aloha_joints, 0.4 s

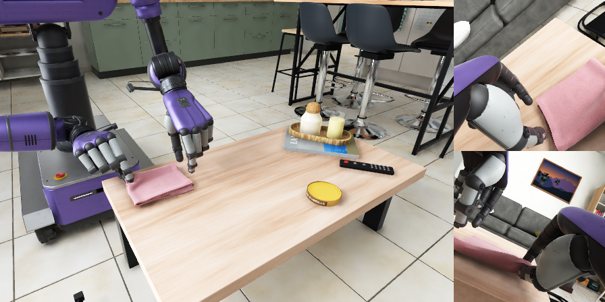R joints 38 18 -97 99 -64 -82 109, 582 71 40, 70 23 -67, 69 -1 72, 0, tips 27 69 216, 28 99 218, 12 78 109, -18 75 98, -39 73 89. L joints 9 13 -17 125 -3 -80 23, 638 261 72, 2 0 -100, -100 -2 -2, 37, tips 26 -38 218, 27 -126 220, 11 -76 130, -17 -70 116, -37 -68 105. Torso joints 190. Camera 1441 -99 584, -73 49 -48, 55 83 0
[0.163, 0.222, -0.303, 2.184, -0.060, -1.403, 0.395, 0.22, 0.026, -0.038, 0.218, 0.027, -0.126, 0.220, 0.011, -0.076, 0.130, -0.017, -0.070, 0.116, -0.037, -0.068, 0.105, 0.667, 0.308, -1.694, 1.736, -1.116, -1.427, 1.907, 0.00, 0.027, 0.069, 0.216, 0.028, 0.099, 0.218, 0.012, 0.078, 0.109, -0.018, 0.075, 0.098, -0.039, 0.073, 0.089, 0.190]

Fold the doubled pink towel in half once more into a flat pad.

[0.156, 0.243, -0.336, 2.164, -0.090, -1.382, 0.460, 0.22, 0.026, -0.038, 0.218, 0.026, -0.125, 0.219, 0.010, -0.076, 0.130, -0.017, -0.070, 0.116, -0.037, -0.068, 0.104, 0.668, 0.309, -1.693, 1.739, -1.114, -1.427, 1.904, 0.00, 0.028, 0.080, 0.212, 0.030, 0.087, 0.214, 0.011, 0.079, 0.109, -0.018, 0.076, 0.097, -0.038, 0.073, 0.089, 0.189]
